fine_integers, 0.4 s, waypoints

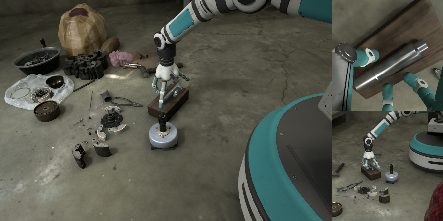R 453 -569 87, 0 0 -100, 77 -64 0, 53, tips 0 -34 146, 113 -36 129, 20 28 146, -20 28 146, -113 -37 129. Camera 513 219 686, -4 -74 -67, -99 10 -5
45349,-56943,8746,-28386,-13372,27,5264,0,-3437,14640,11261,-3622,12923,2020,2762,14618,-2022,2779,14636,-11253,-3652,12930

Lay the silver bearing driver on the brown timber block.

45379,-56899,10738,-28381,-13372,29,6496,0,-4056,14641,11281,-3619,12900,2413,3300,14620,-2334,3171,14637,-11268,-3647,12917
